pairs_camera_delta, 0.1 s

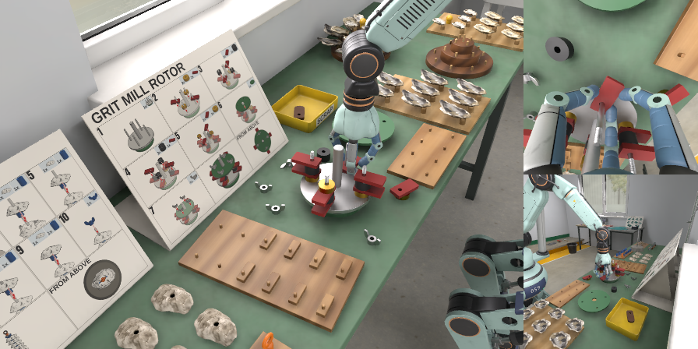R 197 -24 1019, 6 76 65, 69 44 -57, 29, tips 0 -27 147, 17 11 145, -17 11 144. Base. Camera 1441, -6 -76 -65

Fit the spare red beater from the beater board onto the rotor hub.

position x=+0 y=+1 z=+1 rotation rx=-0.1 ry=+0.1 rz=-0.1 grip=-15 thumb thumb_x=+0 thumb_y=+8 thumb_z=-3 index index_x=-1 index_y=-3 index_z=-1 middle middle_x=+1 middle_y=-3 middle_z=-1 | base forward=+0 left=+0 turn_left=+0.0
